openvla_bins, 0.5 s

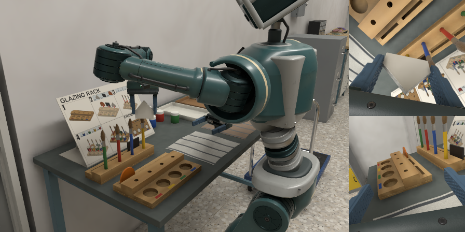R 127 48 1297, -77 31 -55, -63 -27 73, 110. L -113 -21 1141, 0 90 43, -100 0 1, 69. Base. Camera 614, -1 -94 -35

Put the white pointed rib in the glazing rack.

128 128 128 128 128 128 255 150 148 140 131 59 103 139 128 128 128
